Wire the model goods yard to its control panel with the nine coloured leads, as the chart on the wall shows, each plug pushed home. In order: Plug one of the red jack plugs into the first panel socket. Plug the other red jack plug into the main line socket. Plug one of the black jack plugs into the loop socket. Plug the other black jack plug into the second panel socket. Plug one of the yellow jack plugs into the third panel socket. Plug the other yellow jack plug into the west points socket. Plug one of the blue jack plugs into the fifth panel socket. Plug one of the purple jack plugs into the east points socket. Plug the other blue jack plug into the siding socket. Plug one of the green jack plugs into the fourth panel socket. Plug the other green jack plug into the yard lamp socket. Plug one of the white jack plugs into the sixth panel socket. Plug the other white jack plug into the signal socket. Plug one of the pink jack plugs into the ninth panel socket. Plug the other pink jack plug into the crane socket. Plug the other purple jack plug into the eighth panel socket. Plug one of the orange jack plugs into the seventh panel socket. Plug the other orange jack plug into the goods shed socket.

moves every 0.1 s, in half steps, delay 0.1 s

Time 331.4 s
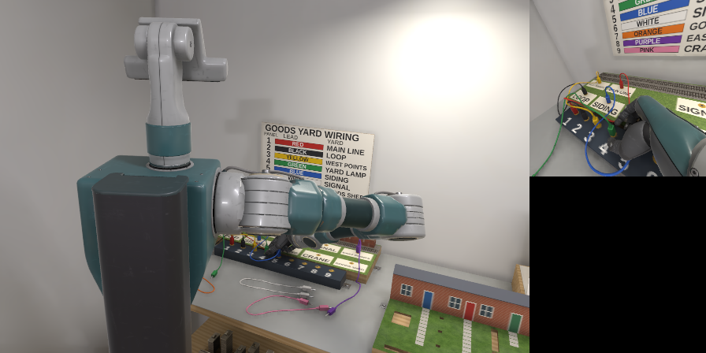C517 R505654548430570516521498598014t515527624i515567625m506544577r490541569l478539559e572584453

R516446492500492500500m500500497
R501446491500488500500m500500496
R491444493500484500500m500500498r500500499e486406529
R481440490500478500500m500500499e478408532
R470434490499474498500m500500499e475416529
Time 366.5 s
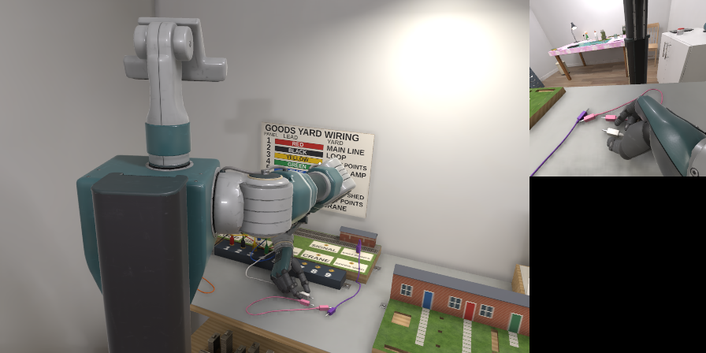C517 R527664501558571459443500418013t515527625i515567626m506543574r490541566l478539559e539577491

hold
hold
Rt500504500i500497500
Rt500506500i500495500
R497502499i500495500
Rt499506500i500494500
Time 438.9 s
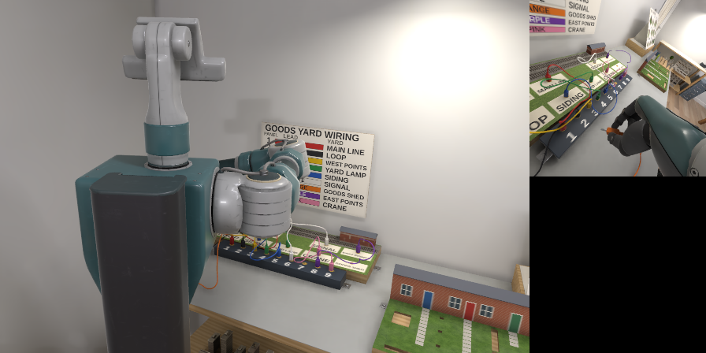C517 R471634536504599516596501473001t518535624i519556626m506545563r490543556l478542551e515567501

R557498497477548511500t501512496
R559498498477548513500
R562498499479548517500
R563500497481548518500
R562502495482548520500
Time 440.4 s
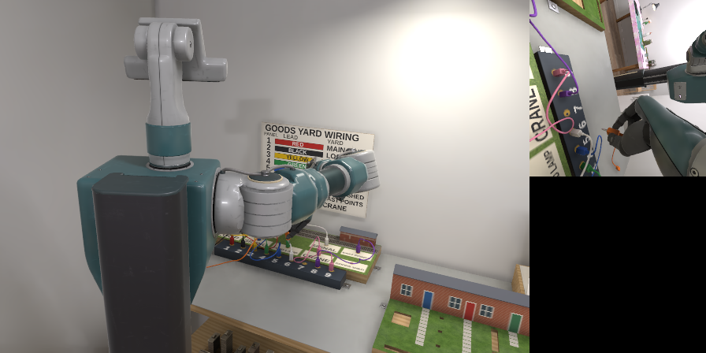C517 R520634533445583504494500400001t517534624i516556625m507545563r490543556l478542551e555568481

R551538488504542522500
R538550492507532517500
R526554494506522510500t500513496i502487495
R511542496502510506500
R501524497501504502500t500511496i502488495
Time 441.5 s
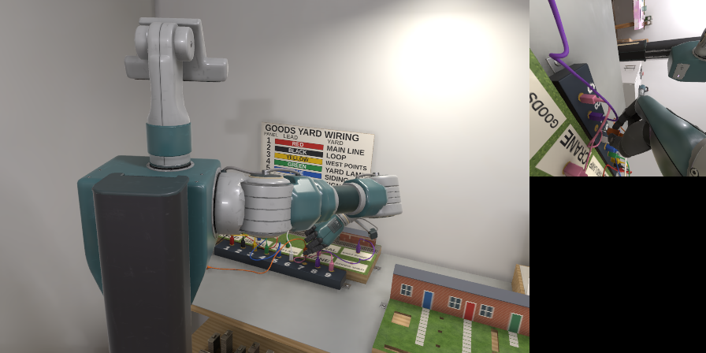C517 R533647533436571529459500409002t517534624i516555625m507545563r490543556l478542551e564578470

hold
R496500495501512502500
R495504493501524504500t500511497i502490496
R496504491501528504500i502489496
R497502493500526504500i502490496
R496500495500522504500
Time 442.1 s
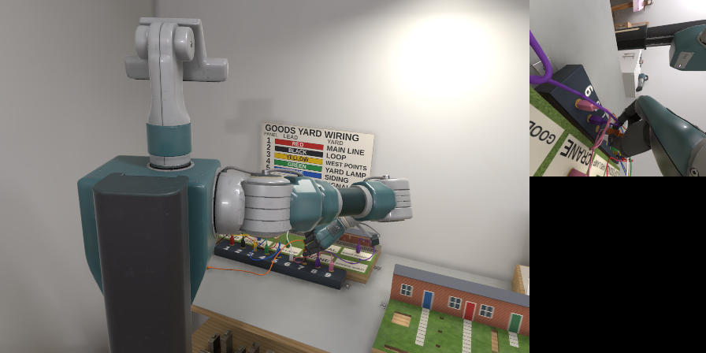C517 R533648532440569539445499416002t516534624i516556625m507545563r490543556l478542551e568578464

R496502495501520504500t500509498i501491497
R496502495501516504500t501509498
R498504494501512502500
R497508497
R496510500e495502509
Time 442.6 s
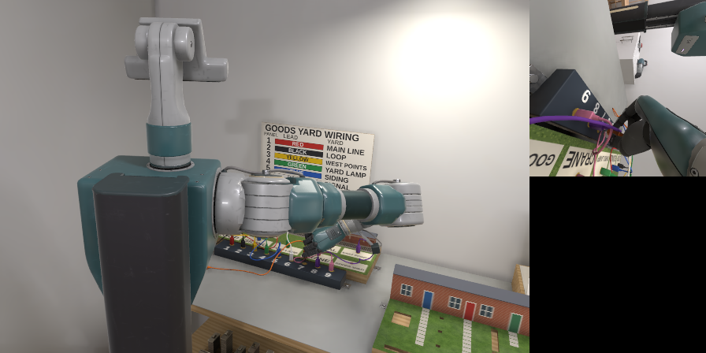C517 R533649532444568548433498426002t516534624i516556625m507545563r490543556l478542551e571578457

R497508499e495502509
R497504499e496502506
R496504495
Rt500510497
R499500496
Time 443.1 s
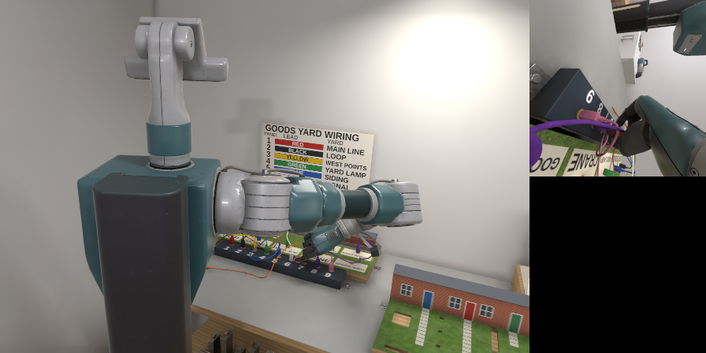C517 R532651532444568548433498425002t516534624i516556625m507545563r490543556l478542551e571579458

R502500499
hold
R497502497
hold
hold
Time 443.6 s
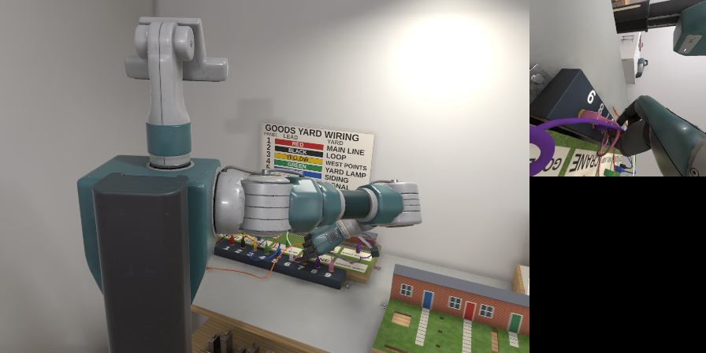C517 R532652532444568548433498425002t515534624i516556625m507545563r490543556l478542551e571579458

hold
R498504501
R501510502t501513496i502487495
R501514502t502515495i503485494
R500514500t502517494i503483493
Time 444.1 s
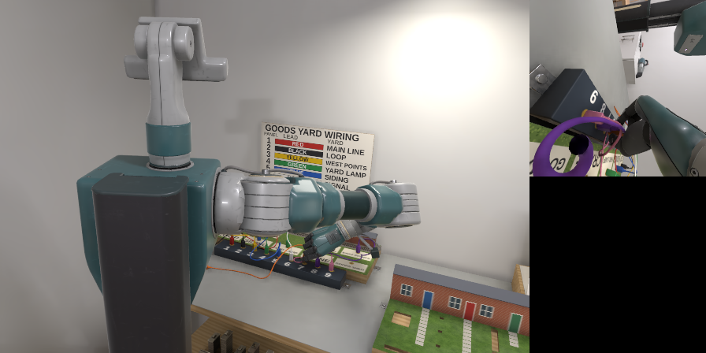C517 R533653532444568548433498425001t515534624i516556625m507545563r490543556l478542551e570579459

R500516500t503519493i504480492
R500518500t503521492i504478490
R500516500t504522492i505477490
hold
hold
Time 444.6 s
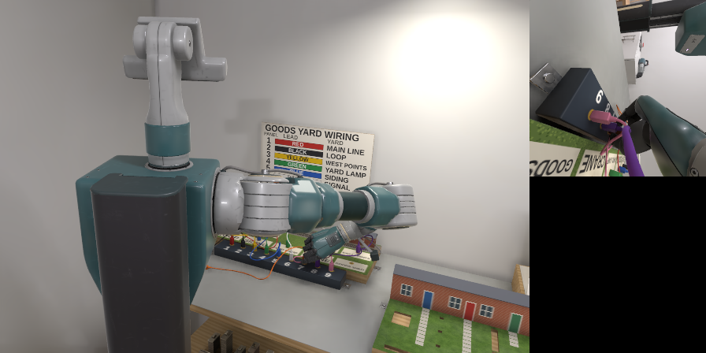C517 R533655532444567548434497425000t514536624i516557625m507545563r490543556l478542551e569581460

hold
R497502499t503519493i504479491m500500501r499499501l500500501
R497498499t503508497i502490496m500500502r500497503l500500503
Rt502496500i500504499m500500506r500497508l501498506
Rt501492501i499509500m500499506r500499505l501497507
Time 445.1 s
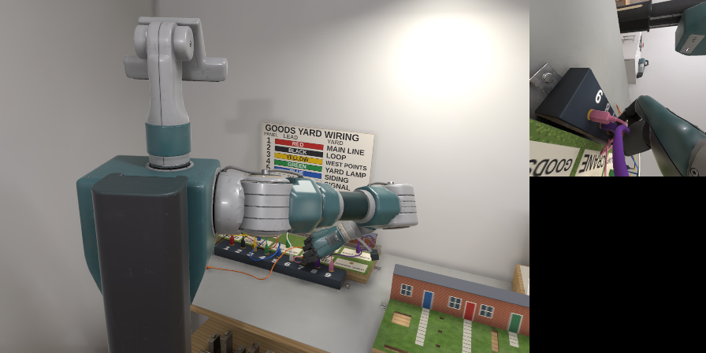C517 R533655532444568548434498425001t514535624i516557625m507545564r490541558l478542553e570581460

Rt501491501i499510500m500499505r500500503
Rt500492501r500500502
Rt500494500i500502500m500500502r500499503l500500502
Rm500500502r500500502
R499496498m500500502r500500502
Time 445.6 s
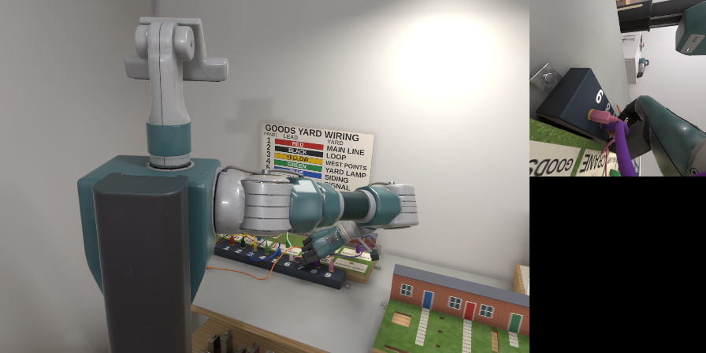C517 R533655533444568548433498425016t515525624i515567625m507544571r490540565l478539559e570581460

R501492497500492500500t500501500m500500502
R506486498500484500500m499500502
R508472499500472500500t500502500
R510456498499466498500t500502500m500500501
R495440498497476493500t500502500m500500501
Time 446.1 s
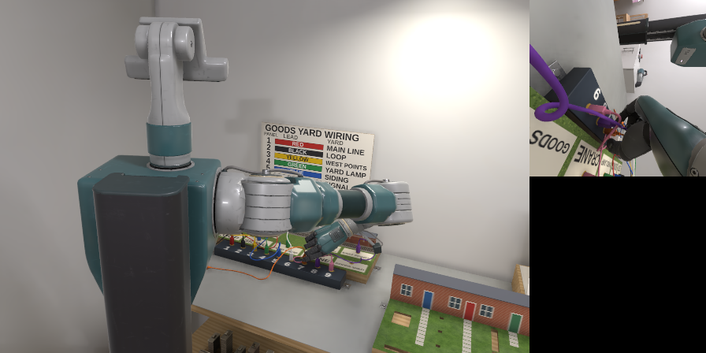C517 R535650532438568539445498416015t515525624i515567625m506544574r490540566l478539560e568580463

R477430496493494488500
R463428493489518483500
R453434495486536480500
R447450497484544481500e523458465
R444466500482548481500
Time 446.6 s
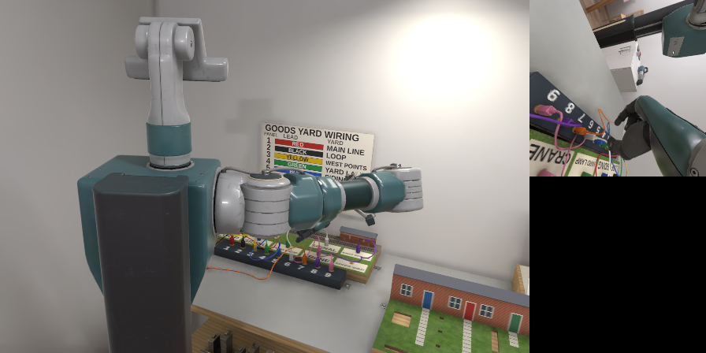C517 R528634532452579538436498423013t515527624i515567625m506543574r490540566l478539560e571570460

R447482502480548482500
R449492503478548483500
R451496502475548486500
R449496503476548488500
R450496505475548491500
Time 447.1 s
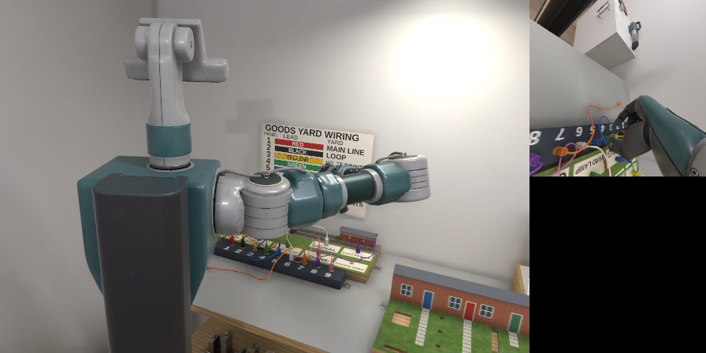C517 R515631533482592534409498458013t515527624i515567625m506543574r490540566l478539560e573563457

R452498504474548493500
R452498504472548494500
R451498502473548496500e479472530
R452498504472548500500e478472530
R452498504473548502500
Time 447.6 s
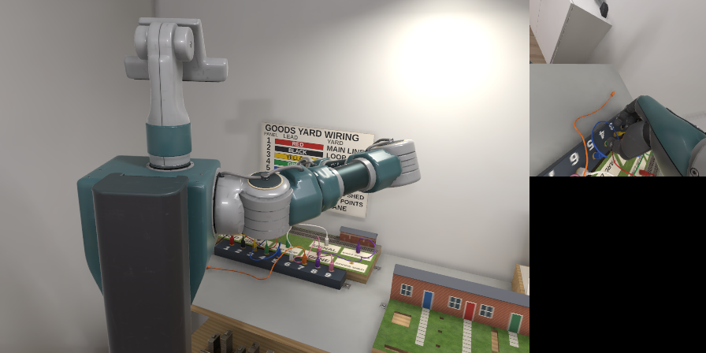C517 R503631533499599513400499502013t515527624i515567625m506543574r490540566l478539560e569557464

R454498503472548505500
R456500502473548508500
R457500504474550510500
R457500504477548511500
R457498504477548513500
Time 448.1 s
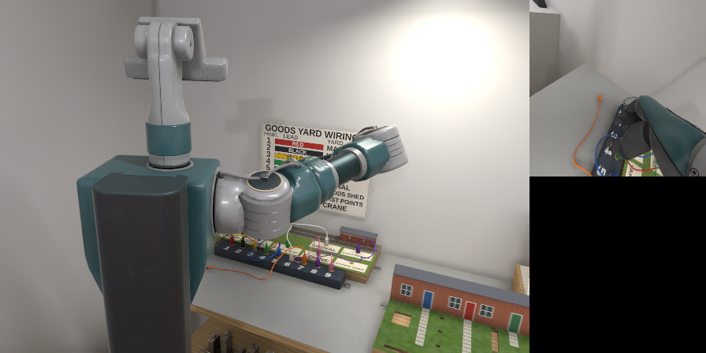C517 R492632534493599489411499546013t515527624i515567625m506543574r490540566l478539560e563551471

R458498503476548516500
R458498502479548519500
R458498502482548520500
R459500499483548522500
R458504497484548524500e478478515
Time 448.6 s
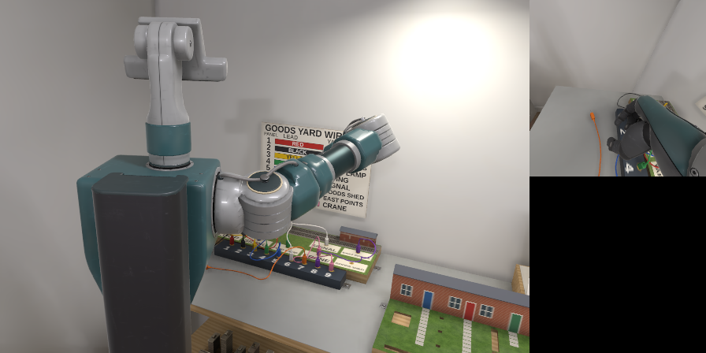C517 R480631535469592478440499580013t515527624i515567625m506543574r490540566l478539560e558546474

R459514499486548525500e477484518
R459530499491548525500
R458552497493548526500
R458568497493546526500e502588521
R464572497496542523500e516618507
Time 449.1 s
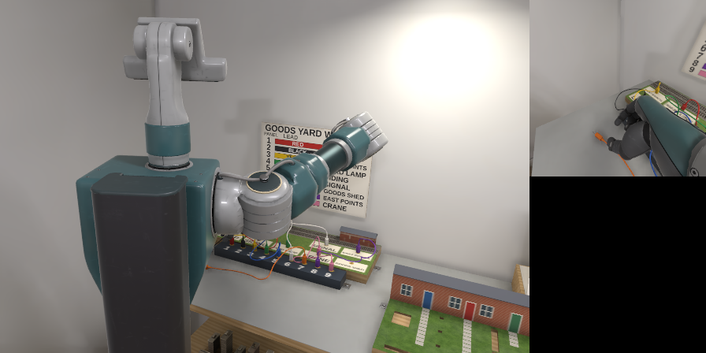C517 R468639535440579488480499598013t515527624i515567625m506543574r490540566l478539560e553546480

R473568498498534518500
R484550498501522513500
R488532498501512508500e510566487
R495516498
hold
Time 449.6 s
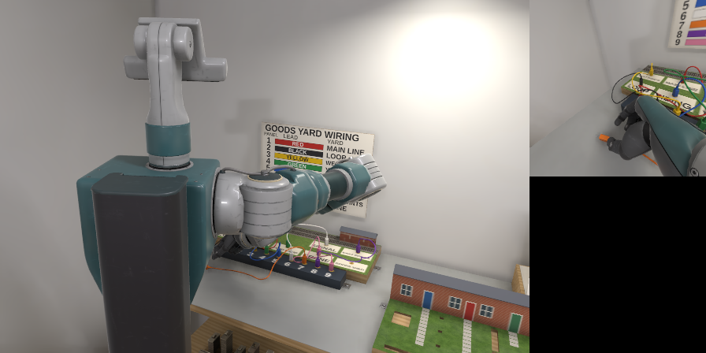C517 R462653536429571502503500600013t515527624i515567625m506543574r490540566l478539560e555571480

hold
hold
R488506498
R480516499e490524506
R470528499e485544506
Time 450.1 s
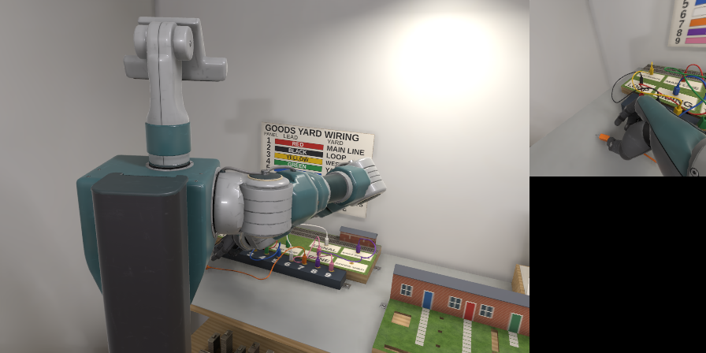C517 R461654536429571502503500600013t515527624i515567625m506543574r490540566l478539560e555573480

R463534498e483554505
R467534498e485556500
R478530500e493550492
R488520498e496536491
R495512498e498520494
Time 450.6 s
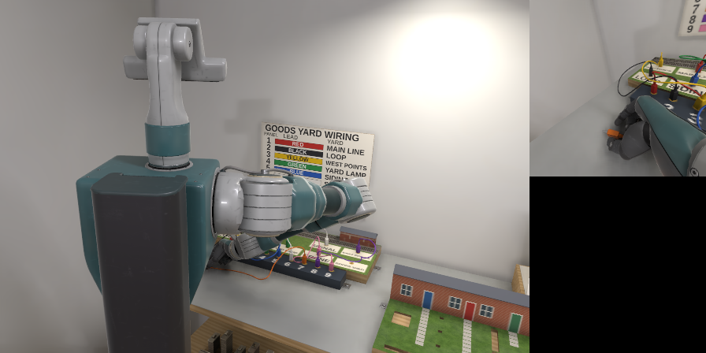C517 R454663536429571502503500600013t515527624i515567625m506543574r490540566l478539560e551585481

Re500510496
hold
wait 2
R499500496t500505500i500496500
R499502496
R499502498i500495500e502510495
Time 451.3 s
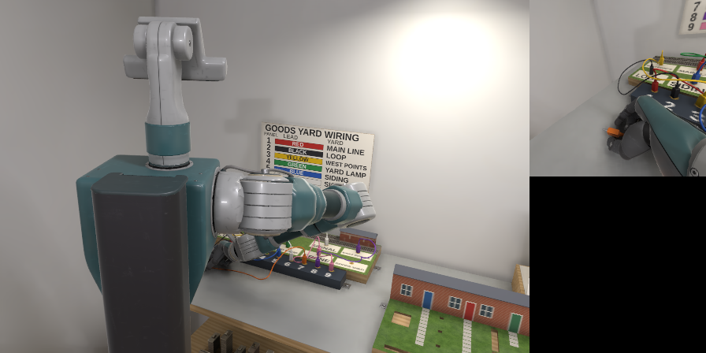C517 R454664536429571502503500600012t515528624i515566625m506543574r490540566l478539560e551588480

Rt499505500i500495500
Ri500495500
Rt498505500i500495500
Rt499505500i501495500
Ri500497500
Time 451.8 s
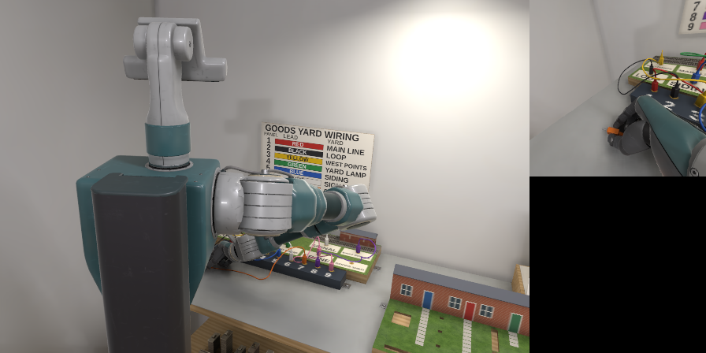C517 R454664536429571502503500600003t516534625i516559626m506544574r490540566l478539560e551589479

Rt499509497i501492497m500500499r500500499l500500499
Rt500516493i502484493m500500497r500500497l501500497
Rt501522490i504478490
Ri504480491m500500497r500500497l501501497
Rt500515495i502486495m500500497r500500497l501501497
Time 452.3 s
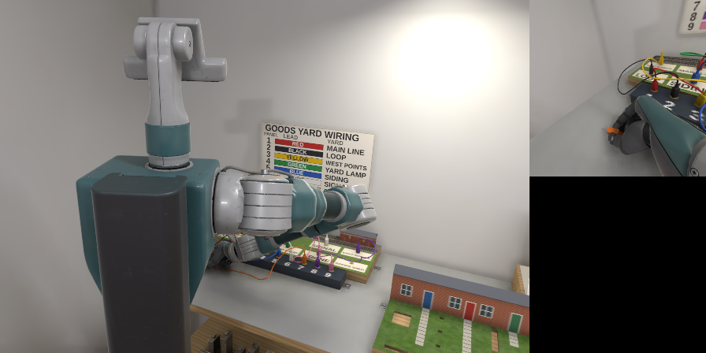C517 R454664536429571502503500600000t517536624i516557625m506544572r490540563l479539558e551589479

Rt499508498i498491497m500500497
Rt500511497i497489496m500500497r500500497l500500498
Rt500513496i501486495m500500497l500500498
Rt500515494i502484493m500500497r500501497l500500498
Rt501520492i504479491m500500497l500501498
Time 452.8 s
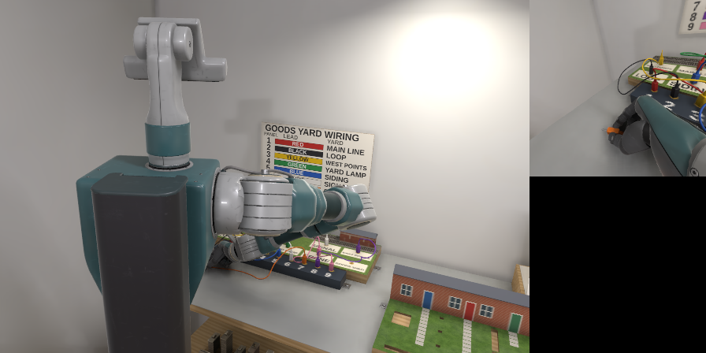C517 R454664536429571502503500600000t516536624i516558626m506544568r490540559l479540554e551589479

R499492496t502526488i505474487m500500497
R501478497501500497500t502527488i505473487r499501499l500501499
R508456499501496491500t503523490i502476489m500501498l500501499
R517438500500492485500t503515495i502484494r500501499
R531418503499488477500t503513496i502486495r500501499l500501499
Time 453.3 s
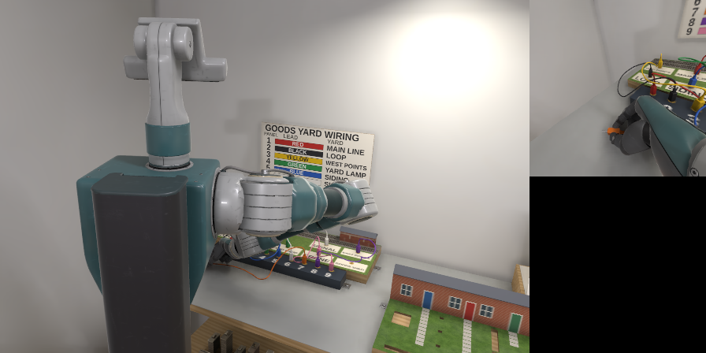C517 R455660536431572501502500600000t514537624i517558625m506544564r490541557l478541552e552584480

R542410503501482470500t504516494i502483493
R549410500501480465500t503519493i502480492r500501499e495354498
R555420498503480464500t503522491i503478490e493368483
R566440498505480464500t504525490i505476489e489384478
R577460500507480463500t504527488i505473487e488404475
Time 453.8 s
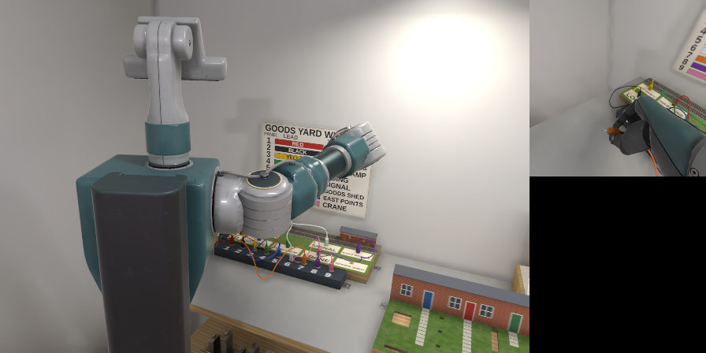C517 R468638536453588494487499599000t515537624i516558625m506545563r490543556l478542551e553549481

R585480499507478463500e508442467
R593492496507478463500e531480460
R598498494509480464500t504523490i504476489e547502451
R600500493511480463500t503521492i503479491e550514448
R598502494512478465500t503512496i502487495m500500499r499501500e550522446
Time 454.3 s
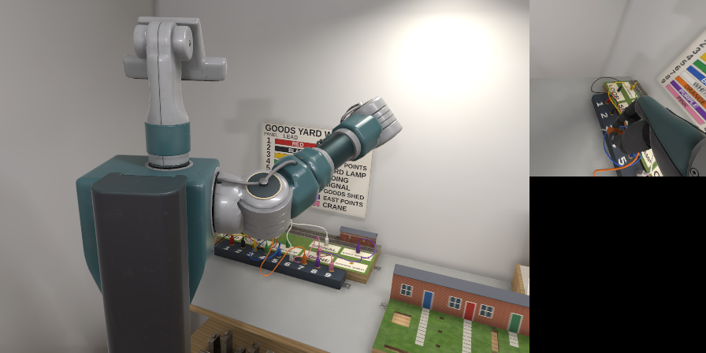C517 R493633536485599496469499595000t516537624i516558625m506545563r490543556l478542551e558537470

R595500495514478464500t502512496i502488496e551532443
R597500496517480466500e552542436
R600502493517480467500e550550431
R603502494517480467500e548558425
R601500495519480467500e544564420
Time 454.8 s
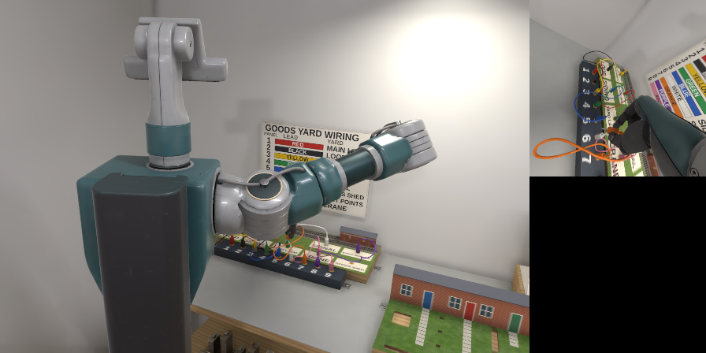C517 R522634535516598509451499587000t517536624i516558626m506545562r489543556l478542551e572546453

R600500493520480469500e535560420
R601502490521480470500e528556418
R600504493522480470500e522548420
R598510494523480472500t500513495i502485494m500500501e513538435
R584522495524480473500t500512496i502487495
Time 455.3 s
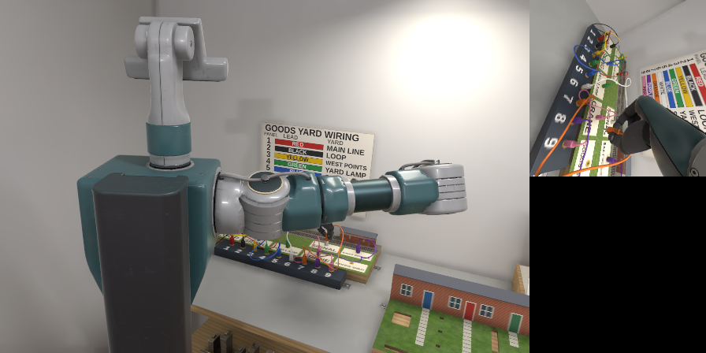C517 R551634535538587532436500577000t517537624i516558626m506545562r489543556l478542551e581562432

R571536494523484476500
R547548494519488482500
R525552497513490489500
R507540497
R500524496501498497500
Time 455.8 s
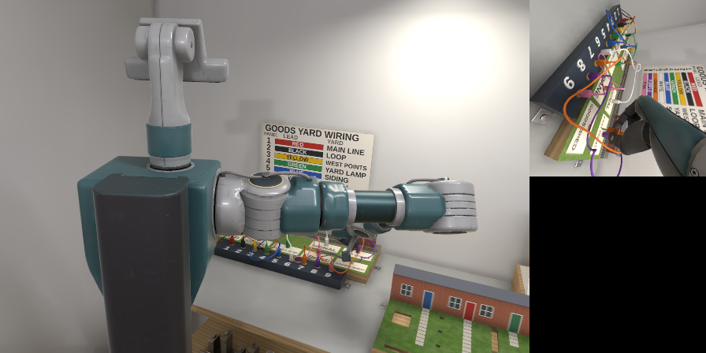C517 R568644535547571552426500567000t517536624i516558625m506545563r489543556l478542551e582567425

R497508499
hold
hold
hold
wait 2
R499496498
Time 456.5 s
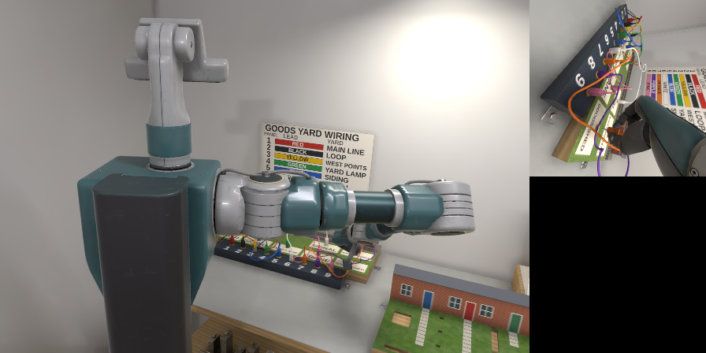C517 R568647535547571553426500567000t517536624i516558625m506545563r489543556l478542551e582568427

hold
hold
hold
R496508495502500495500t500512496i502488496
R493516494507500491500t500511496i502489496
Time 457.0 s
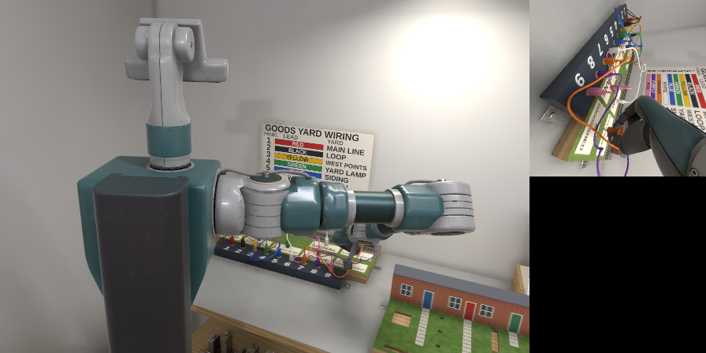C517 R568647535548570553426500567000t516536624i516558625m506545563r489543556l478542551e582568427

R494516496
R497510497t500510497i502490497
R499506498
R497504499
hold
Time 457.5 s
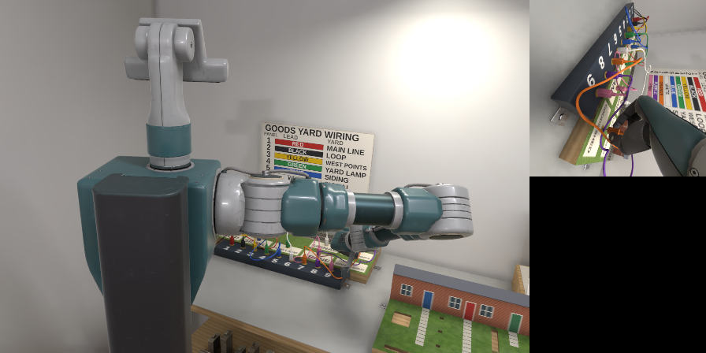C517 R568651534550567555426501567000t516536624i516559626m506545563r489543556l478542551e582570427

R498500501
R499500496t500509497
R500500494
hold
R499500498
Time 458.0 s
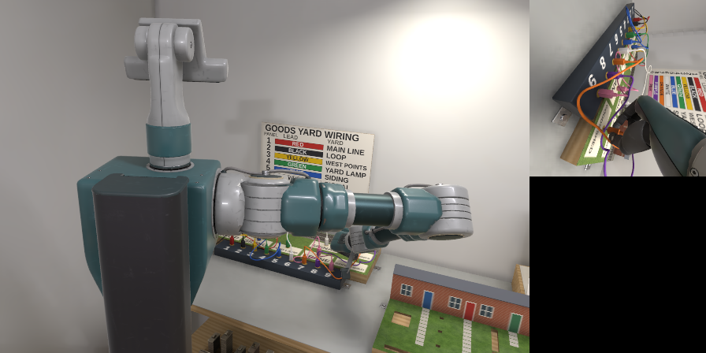C517 R568651534550567555425501567000t516536624i516559626m506545563r489543556l478542551e582570427

hold
R497500499t500511496i501487495
Rt501513495i502485494
Rt501516495i503483494
Rt502520493i504480492
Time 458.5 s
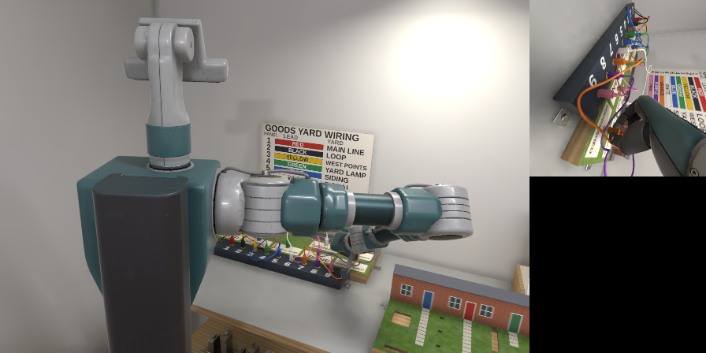C517 R568652534550567555426501567000t516536624i516558625m506545563r489543556l478542551e582570427

R499504498t502522491i504477490
R501510497t502522491i503476489
R502516495
R502518495
R501516497
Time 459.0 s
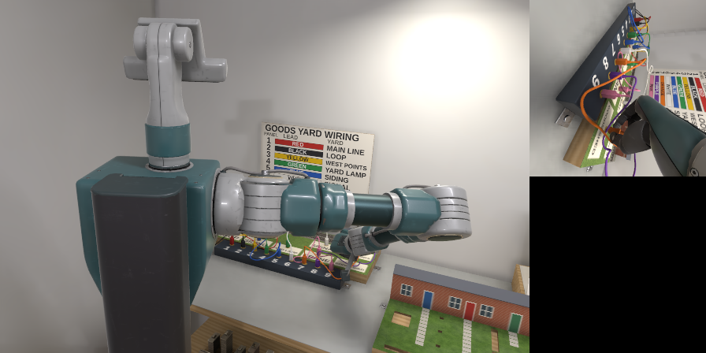C517 R568653534550567555425501567000t514538624i516558625m506545563r489543556l478542551e582571428

R501518497
hold
hold
hold
R500510496
